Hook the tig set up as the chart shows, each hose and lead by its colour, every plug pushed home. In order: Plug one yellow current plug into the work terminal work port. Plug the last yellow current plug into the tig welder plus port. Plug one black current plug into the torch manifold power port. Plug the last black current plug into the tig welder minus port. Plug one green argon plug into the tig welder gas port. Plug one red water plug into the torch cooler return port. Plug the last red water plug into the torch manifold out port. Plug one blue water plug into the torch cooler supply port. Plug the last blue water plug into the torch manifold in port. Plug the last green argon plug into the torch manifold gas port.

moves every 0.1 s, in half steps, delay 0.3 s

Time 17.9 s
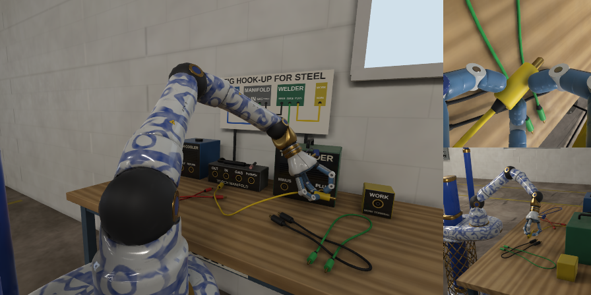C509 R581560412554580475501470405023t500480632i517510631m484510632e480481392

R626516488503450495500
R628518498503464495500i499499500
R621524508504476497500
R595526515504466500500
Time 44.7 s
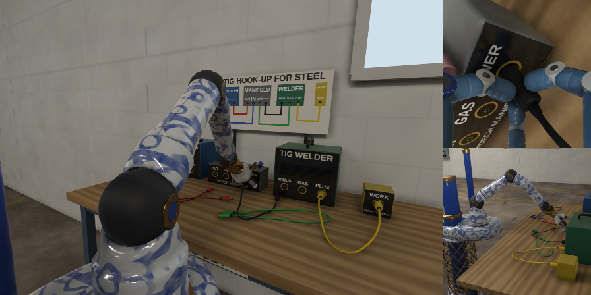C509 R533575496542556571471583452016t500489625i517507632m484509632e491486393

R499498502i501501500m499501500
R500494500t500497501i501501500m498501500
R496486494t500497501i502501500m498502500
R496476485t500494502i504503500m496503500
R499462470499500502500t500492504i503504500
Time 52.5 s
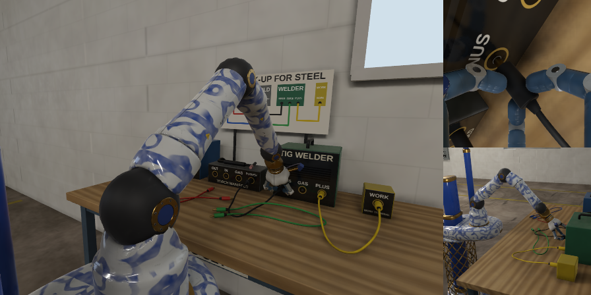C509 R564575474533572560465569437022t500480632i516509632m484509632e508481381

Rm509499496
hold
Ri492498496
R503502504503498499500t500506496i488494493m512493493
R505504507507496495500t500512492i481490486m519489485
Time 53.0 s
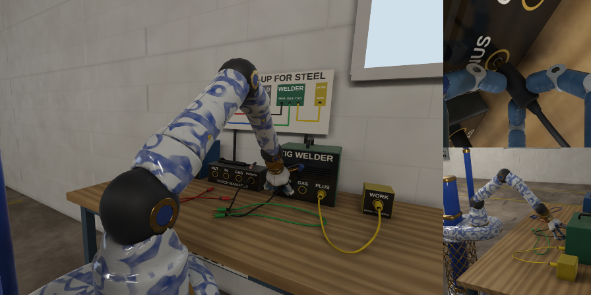C509 R564575474533572561465570437022t500480632i516509632m484509632e510481381

R507504508512496493500t500514490i478487481m522487481
R506502510519498489500t500511493
R505498512521500488500t500508497i478487481m523489481e570530457
R507496512519500489500t500505500i477488480
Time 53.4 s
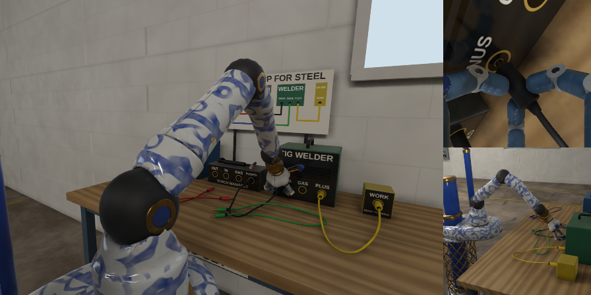C509 R565576474534569564468573439019t500484628i516509632m484508632e513482379

R507496517514498494500t500504501m524490480
R509498518
R509498518
R507500517t500506499i478488482m522489482
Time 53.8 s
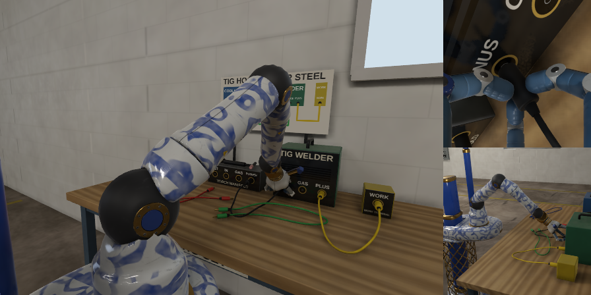C509 R566575475539558572474581448016t500488625i516508631m484507631e526486371

hold
hold
hold
hold
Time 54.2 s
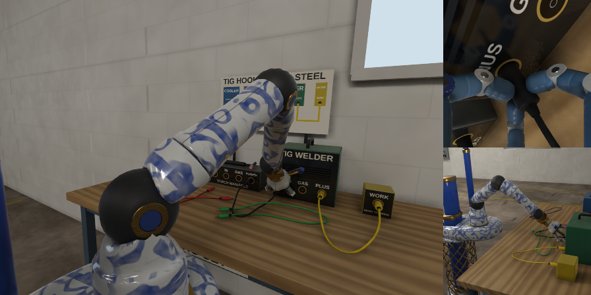C509 R567575476539556573474583450016t500488625i516509631m484508632e529488370

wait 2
R501500507t500504499i482489486m519490486
R498500504t500502500i492495496m508496496
R497498501t500499500i499500500m501500500
R497494501t500499500i501501500m499501500
R496484498t500498500i501502500m498502500
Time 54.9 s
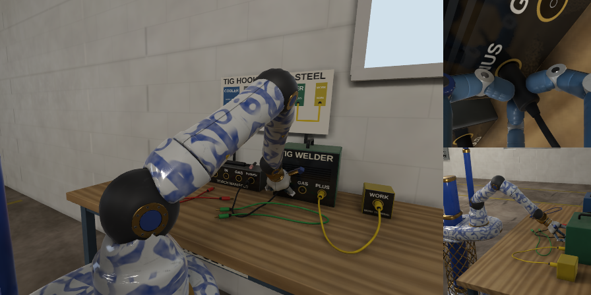C509 R567575476539556573474583450016t500488625i516509632m484508632e529488370

R492470489t500497500i501501499m498501499
R484448474t500496500i502502499m496502500
R476430459t500495501i503502499m496502500
R467424444t500494504i503502500m497503500
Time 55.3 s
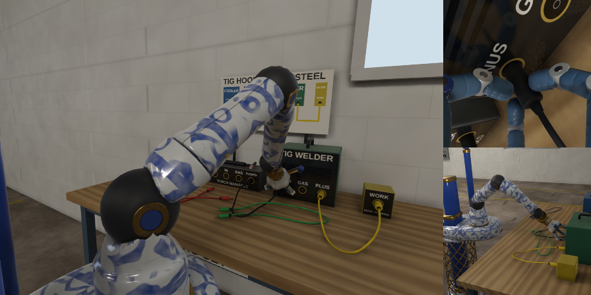C509 R566573476539556573474583450020t500487626i518510633m482509632e528487369

R463432435t500493505m499502500
R469452445t500494505i501500501
R478474463m500501501
R489490481500500500500t500498502
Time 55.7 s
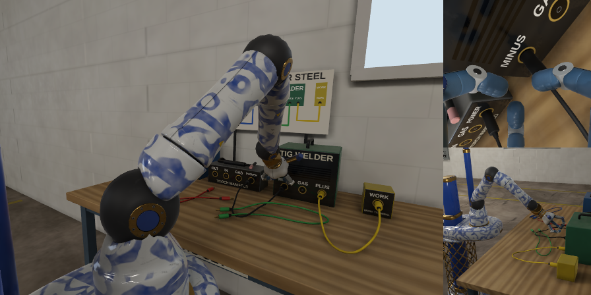C509 R560559466539556573475583450029t500481628i521512632m479511632e522475360

Rt500499501
hold
hold
B500502500
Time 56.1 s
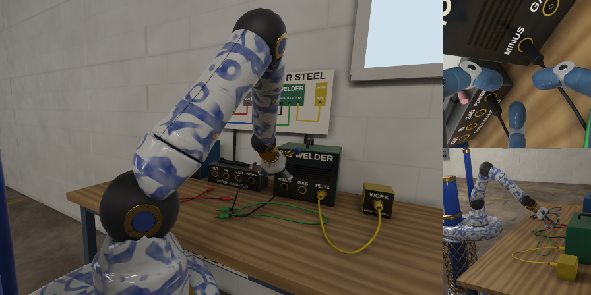C509 R557554459539556573475583451033t500476632i522512633m479512633e517468352

B501510500
B503521500
B505532501
B505541501
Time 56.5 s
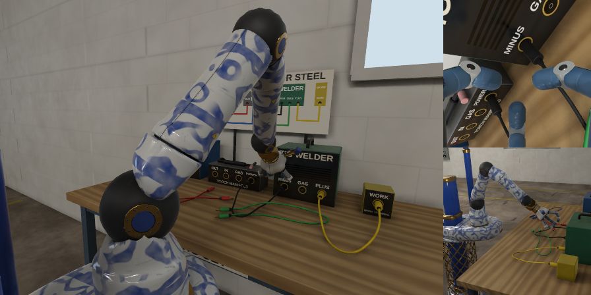C509 R556554460539556573475583450033t500475632i522512633m479512633e517468352

B506548501
B507554501
B508558501
B508559500
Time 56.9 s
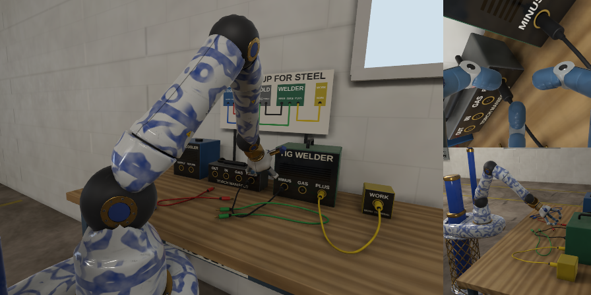C509 R543554467539556573475583450033t500475632i522512633m479512633e506468359

B507557500
B507553501
B506547501
B505539501
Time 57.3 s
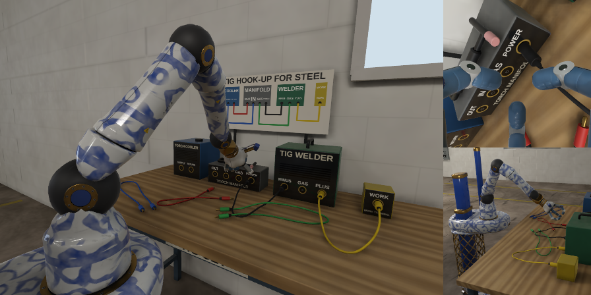C509 R522554479539556574475583450033t500475632i522512633m479512633e485468370

B504530500
B503519500
hold
hold
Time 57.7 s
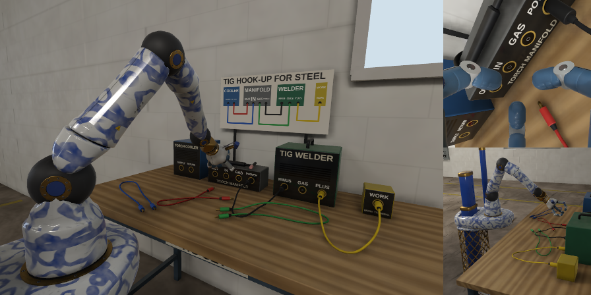C509 R505554488538556574475583450033t500475632i522512633m479512633e467468380

hold
hold
hold
hold
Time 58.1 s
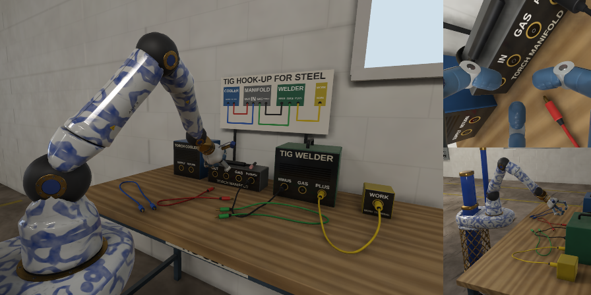C509 R502554490538556574475583450033t500475632i522512633m479512633e463468383

R502500487493494496500t500504500i497499500m503498500
R503502475485488495500t500505500i496498500m505497500
R505502467477480493500i496498500
R507502468469472491500t500501499i497498498m503498498
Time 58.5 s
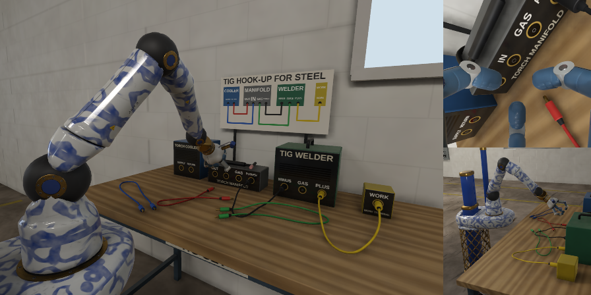C509 R502554490538556574475583450033t500475632i522512633m479512633e463468383

R508504466463462489500t500507496i490494493m510494493
R509504464459456489500t500499500i499499499m502499499
R510506458459452489500t500504498i493496497m508496496
R509508455461448492500t500498503i504502504m496503504
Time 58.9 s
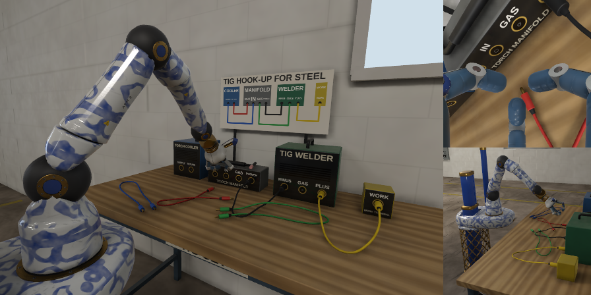C509 R503555483530567568491573432023t500480632i517510632m483509632e458465381

R512510453465446494500t500499502i503502503
R513510451466446497500
R511512450470444498500
R509514449472442502500e544524493
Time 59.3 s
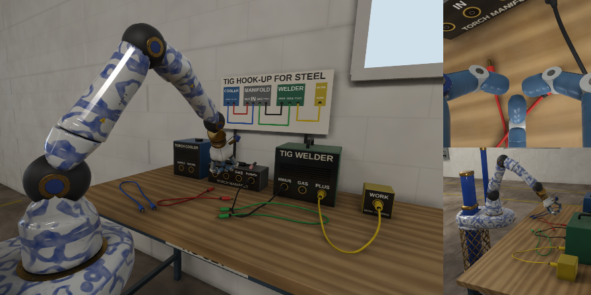C509 R505557474514583555524551417015t500483631i513507630m488507630e456463382

R512516448476440504500m499500500e548530492
R513518446479440507500e549534495
R510520447481438511500e549538500
R509520449483438512500e550542502
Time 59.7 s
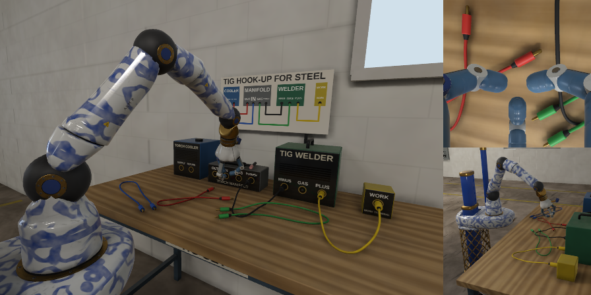C509 R507560462497593537558532425022t500481633i516509632m484510633e463467381

R509520451487438514500
R509522453491438518500
R509524455494438522500
R507526459495440524500
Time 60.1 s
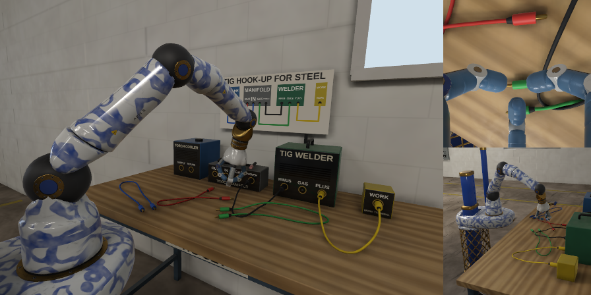C509 R509564450478596519584528453022t500481633i516509632m483509633e472474380

R505526462498442526500
R504528464500444527500
R502532465502450528500
R497534470502458523500
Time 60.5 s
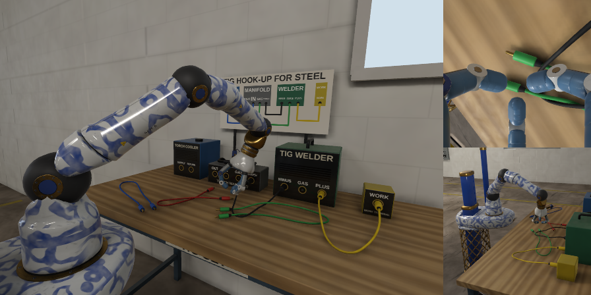C509 R510569440459591500591541491022t500481633i516509632m483509633e482485382

R494536475502474514500
R491536482501488507500
R494524490
hold
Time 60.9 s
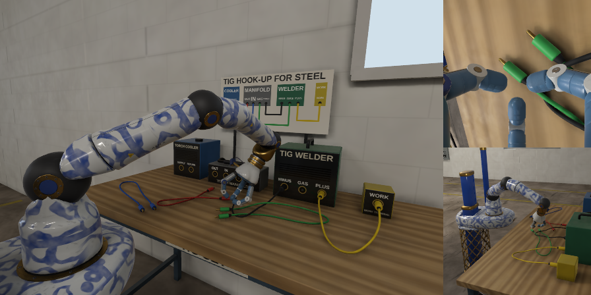C509 R510575433446583485580556521022t500481633i516509632m483509633e490498385

hold
hold
R495512493
R489524486
R491528487e508506488
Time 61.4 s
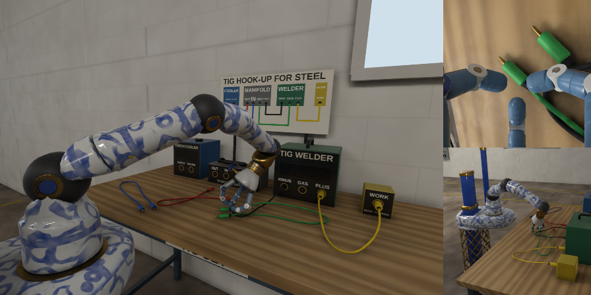C509 R509579431445582484578557523022t500481633i516509632m483509633e491501385

R497528496
R500524500
R500520500
R498514499
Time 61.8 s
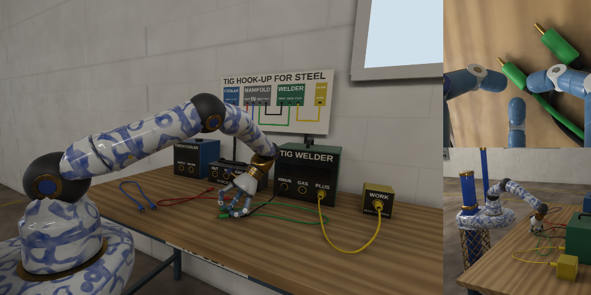C509 R507583429445582484579557523022t500481633i516509632m483509633e491501383

hold
R496508498497498501500i500503502
Ri500504502
Rt500503500i498502502m502500500
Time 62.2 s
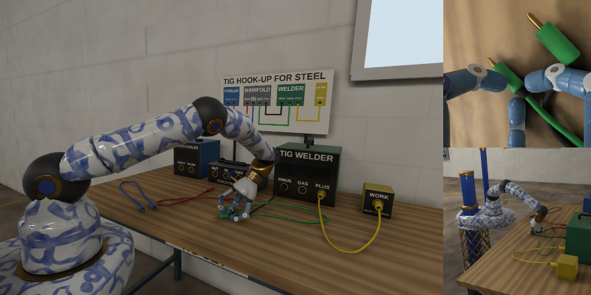C509 R508586429445582485579557524021t500481633i516507631m483509632e492502383

Rt500505500i496500501m504498500
Rt500505500
Rt500500499i496500500m504498500
Ri495499500m504498500
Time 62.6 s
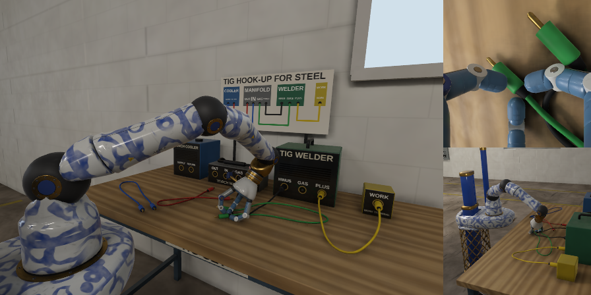C509 R508587429446583485579556524021t500481633i516507632m484509632e492502383

Rt500499500m504498500
Ri495500500m500501500
Ri495500500
Ri495499500
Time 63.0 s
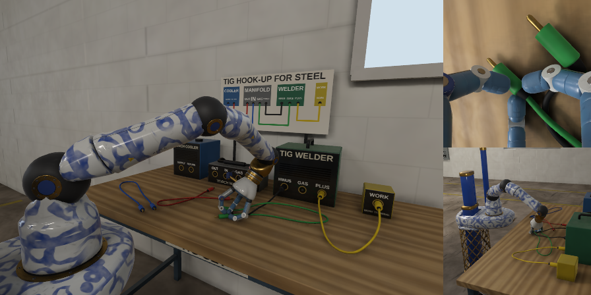C509 R508587429446582484579557524014t500483632i514506632m488506633e492502383

Rt500501500i497501499m503499499
Rt500503498i495499496m506497497
hold
hold
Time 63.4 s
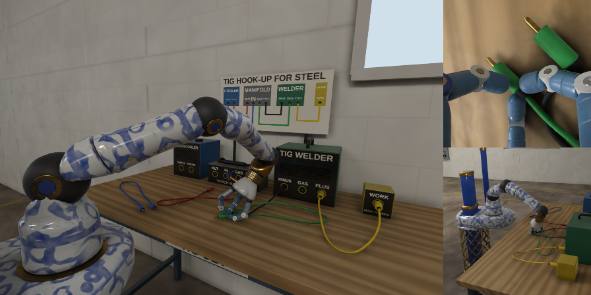C509 R508587429446582484579557524013t500483632i512504633m488506632e492502384

hold
R498496499
R500486500
R506472501
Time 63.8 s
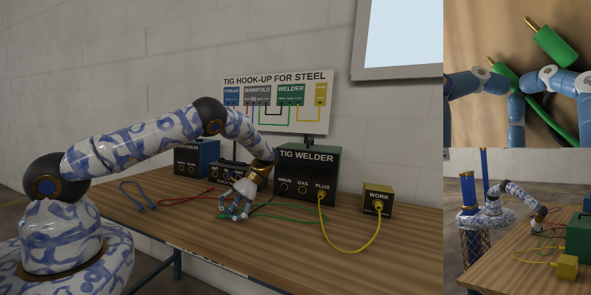C509 R508587429446582484579557524011t500484631i512504632m489505632e492503384

R514460503499502502500
R529454505499516502500
R542454510499532502500
R548462510499546502500
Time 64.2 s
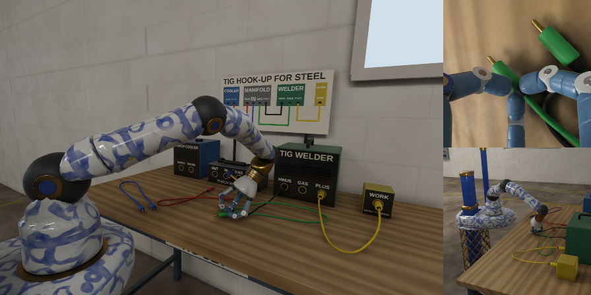C509 R508584429445582484579557524010t500486630i512504632m489505632e492502384

R549472509499558502500
R552478508499564502500
R554482509501564503500
R555486511501564503500
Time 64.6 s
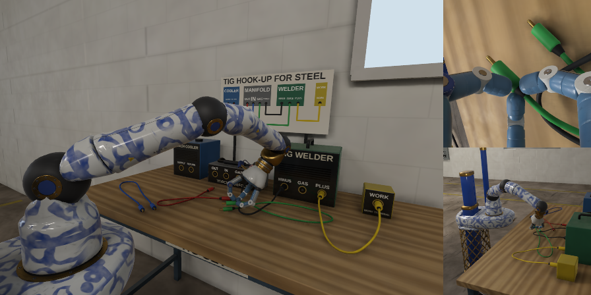C509 R516575431442581495581558507010t500486630i512505632m489505632e492503383

R556488512501564503500t500501501e510500462
R560490514502566501500
R564492516502566501500i495499497
R563494517502566501500
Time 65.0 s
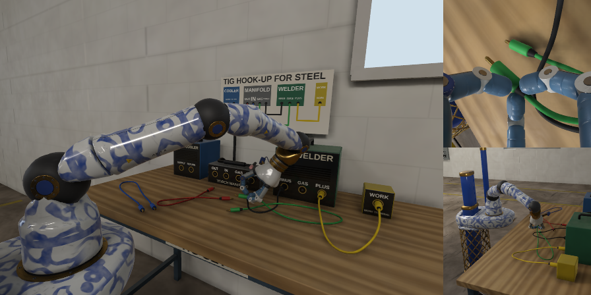C509 R526571434444580521575559470010t500486630i512505632m489505632e495504378

R565496518503564499500
R565500518503564499500
R562502519503566499500
R562502519503566499500
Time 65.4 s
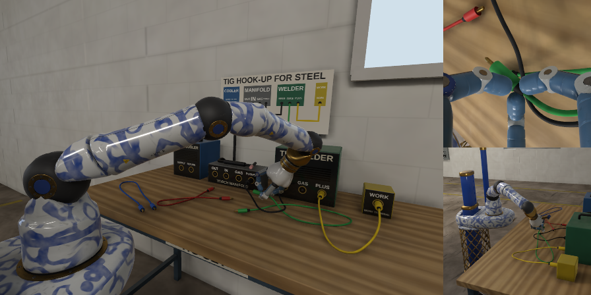C509 R540569438459579545552561440009t500486631i511505632m489505632e496503372

R560504518501566498500
R557506521501566498500i495498497m506499497
R552508521501566498500t500501500i495498498
R551510523502566496500
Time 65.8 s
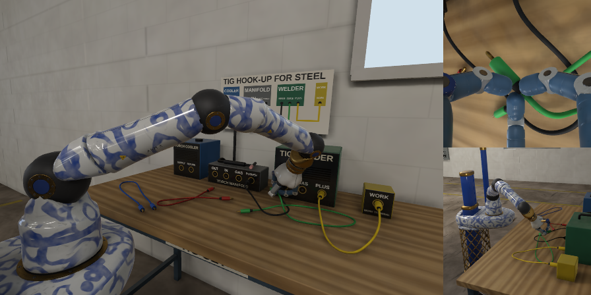C509 R553569443483578560519562424009t500486631i510505632m489504632e494499369

R549514526500564496500t500502500m506499497
R551518532499554497500
R553522537499540497500i495497497
R544524537499522497500t500501500m506499497
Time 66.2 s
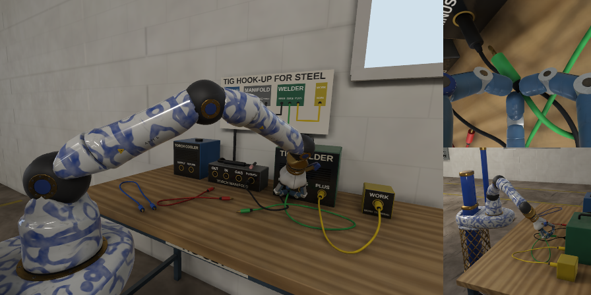C509 R566571448512577562483564425008t500486631i510505632m489504632e491494372

R529522532
R514514518
R505504507i494498497m507498497
hold
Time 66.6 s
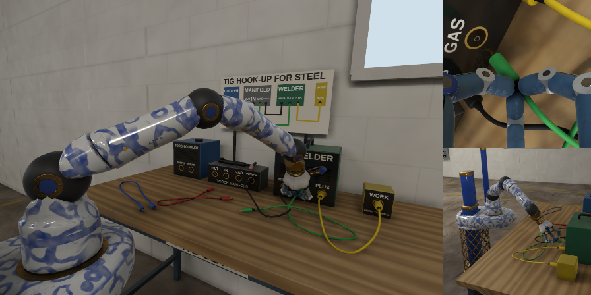C509 R577575455530577556462564433006t500488631i510505633m490504633e491499383

R500500500501500498500
R500500500t500501500i494497496
hold
Rm507499496
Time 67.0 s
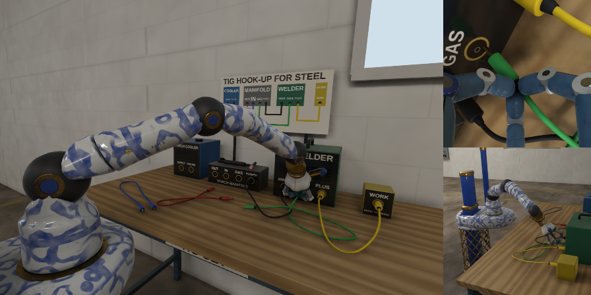C509 R579576458531577556462564433006t500489631i510505633m490503633e492502385

Ri493498496
hold
R499498502496496503500
R499496502493488505500
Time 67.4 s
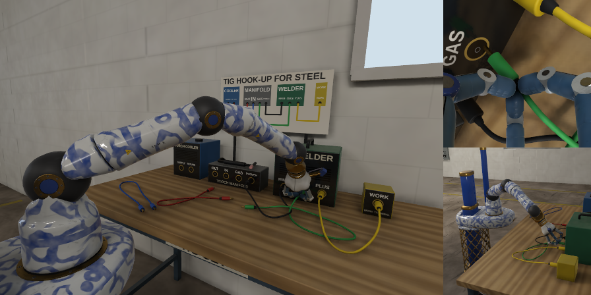C509 R579576458532576556462564433005t500489630i510504633m490503633e492502385

R499494502491484505500
R500494500490482506500
R499494502493488505500
hold
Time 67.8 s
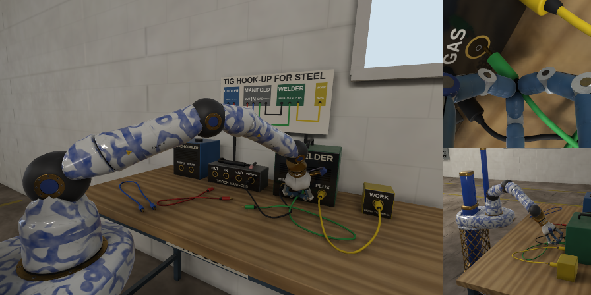C509 R578576458528578555464562430005t500490630i510504633m490503633e492504386

hold
hold
R501502503
R502502505
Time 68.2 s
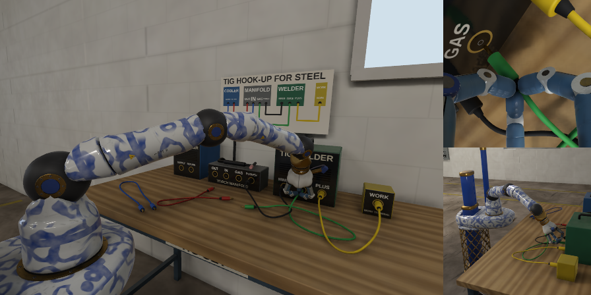C509 R578575458521582553468557424005t500490630i510504633m490503634e493509388

R505500509
R506498510
R508500511498498499500
R508500511498496499500
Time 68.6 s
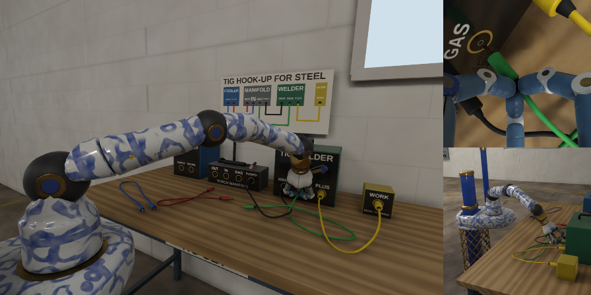C509 R578576459521582553468557425005t500490630i510504633m490503634e493510389

R505500507
Ri493497496
R501498503500500500500
hold
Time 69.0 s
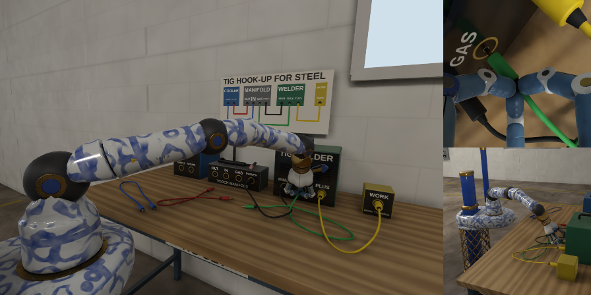C509 R579575461521582553469557424005t500490630i510504633m490503634e494516391

hold
R502500505t500502500i492496495m509497495
R506498510503498499500t500505498i488494492m513495491
R509500513504496497500t500507496i485492488m516493487
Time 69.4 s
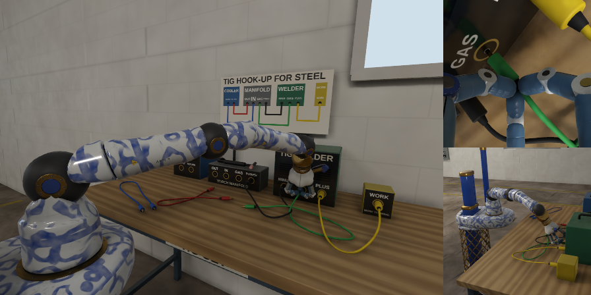C509 R580575461520583553469556423005t500490630i510505633m490503634e494518391

R508500515504498497500i484491488
R505500513t500505497m517492487e500546509
R503500513503500499500
R502500510
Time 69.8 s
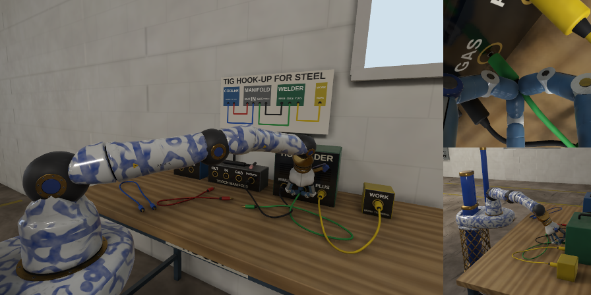C509 R580575462520582554471557423002t500493629i509505633m490504634e495523392

hold
hold
hold
R501500512t500505497i482489485m520490484e496488498
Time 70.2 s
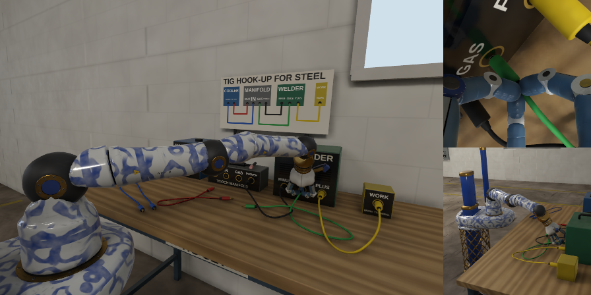C509 R581575462520581554471558424002t500495629i509506633m490504634e495530393

R501500512503500499500t500506496i481488484m521489483e496476498
R499500511e496482498
R500502509501500498500e496494500
hold
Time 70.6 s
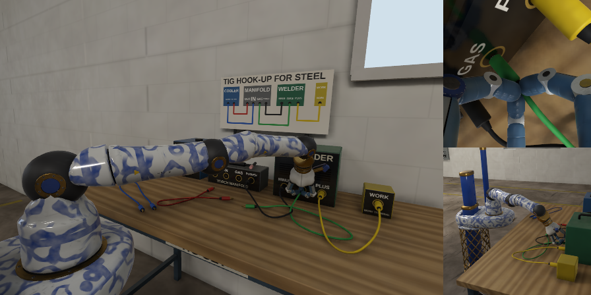C509 R581575463520581555471558424002t500495629i509506633m490504634e495529393

R501498507
hold
hold
R501500507503500499500
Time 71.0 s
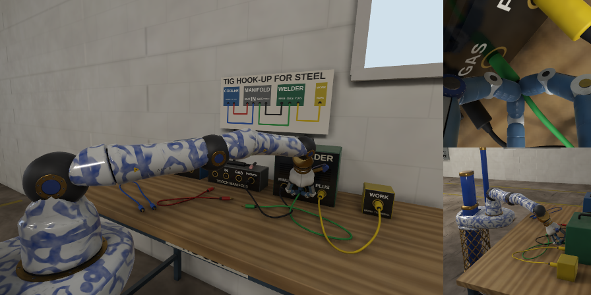C509 R581575463521581555471559424001t500495629i509506634m490504634e495526393

R501500507510500494500
R499498506518500491500
R497496505521500488500
R500498509520500487500
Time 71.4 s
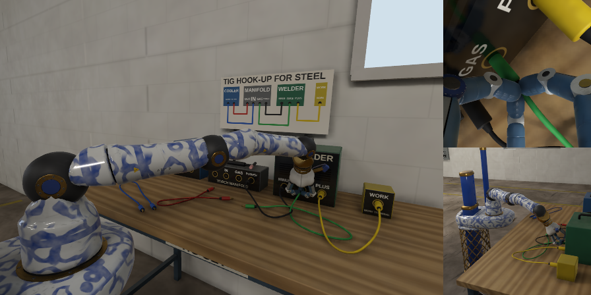C509 R581575463521580556472560425001t500495628i509506634m490504634e495526393

R501498512
R504498515506500496500
R504498515503500499500
hold
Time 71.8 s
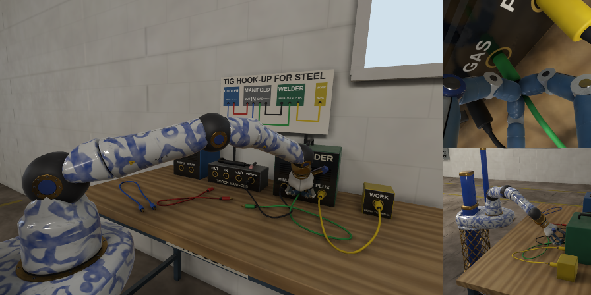C509 R581575463527570566477571434001t500495629i509506634m490504634e495512384

Ri480488483
hold
Ri481488483
R501498512t500501498i487491488m515492487
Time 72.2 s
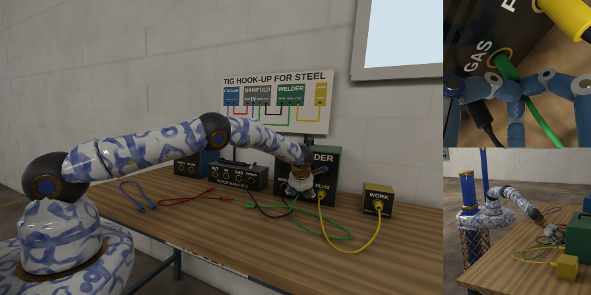C509 R581575463527570566477572434001t500496629i509506634m490504634e496512384

R500498509t500492502i498498495m503499494
R500494509t500486504i507503498m495505498
R499490506i508504499m493506499
R494484499i508503500m493506500
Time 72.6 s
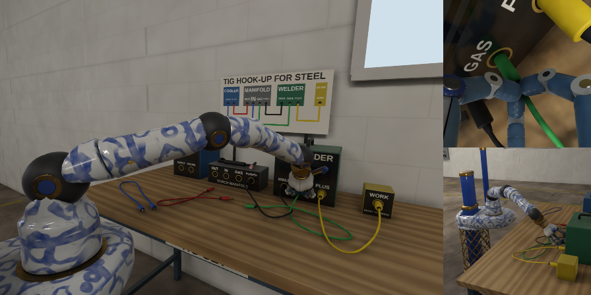C509 R581575463527570566477572434002t500495629i509506634m490504634e496511384

R487478489t500497501m496503501
R472468484i501500500m499500500
R452462483496498498500i499500500
R423460489483492494500
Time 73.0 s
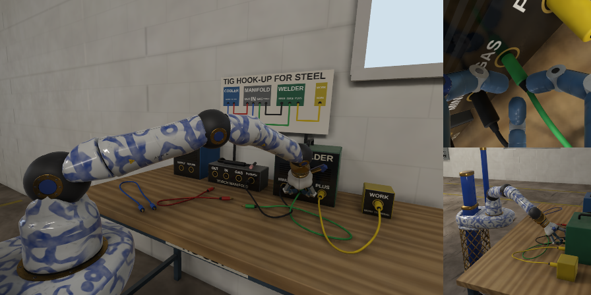C509 R580573464527569567477572435022t500482632i517510632m484510632e495510383

R399466497470482490500
R386478506459476484500
R386490511454474480500
R384498514451472478500
